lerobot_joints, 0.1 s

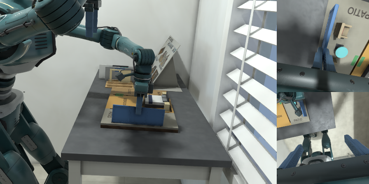R joints 109 41 -65 116 -58 115 -95, 316 -156 379, 0 0 -100, 0 -100 0, 110. L joints 80 1 -90 67 -97 87 64, 487 -49 78, -4 0 -100, 4 100 0, 5. Torso joints 385. Base. Camera 426 -1091 487, 5 95 -31, 100 -3 7
{"right_j1.pos": 109.5, "right_j2.pos": 41.4, "right_j3.pos": -65.1, "right_j4.pos": 115.9, "right_j5.pos": -57.5, "right_j6.pos": 115.3, "right_j7.pos": -94.6, "right_grip.pos": 100, "left_j1.pos": 80.3, "left_j2.pos": 1.3, "left_j3.pos": -89.7, "left_j4.pos": 67.3, "left_j5.pos": -97.1, "left_j6.pos": 87.4, "left_j7.pos": 63.9, "left_grip.pos": 5, "t1.pos": 384.9, "forward.pos": 0.0, "left.pos": 0.0, "turn_left.pos": 0.0}

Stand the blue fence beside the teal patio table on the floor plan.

{"right_j1.pos": 109.5, "right_j2.pos": 41.4, "right_j3.pos": -65.1, "right_j4.pos": 115.9, "right_j5.pos": -57.5, "right_j6.pos": 115.3, "right_j7.pos": -94.6, "right_grip.pos": 100, "left_j1.pos": 80.2, "left_j2.pos": 2.0, "left_j3.pos": -90.5, "left_j4.pos": 69.6, "left_j5.pos": -98.7, "left_j6.pos": 86.2, "left_j7.pos": 65.7, "left_grip.pos": 0, "t1.pos": 384.9, "forward.pos": 0.1, "left.pos": 0.1, "turn_left.pos": 0.0}
